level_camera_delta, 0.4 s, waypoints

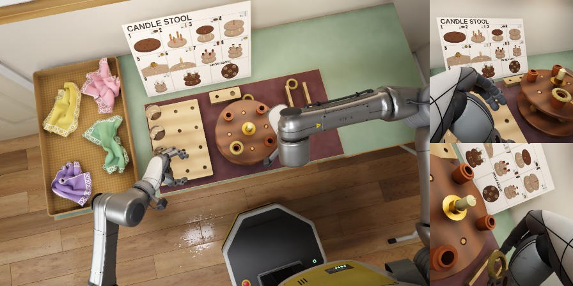R 225 892 228, 43 89 14, -43 7 90, 24, tips 14 21 134, 16 74 136, 7 48 70, -11 46 62. L -95 896 82, 61 79 6, 10 0 -99, 55, tips 13 -15 134, 26 -86 135, 7 -86 136, -11 -43 71. Base. Camera 1087, 0 98 18, 100 0 0

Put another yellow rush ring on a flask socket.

R466504459500500500485t501508499i501492499m500500500r500500500 L500500500500500500499t499500500i500501500m500500500r500499500 B500500500
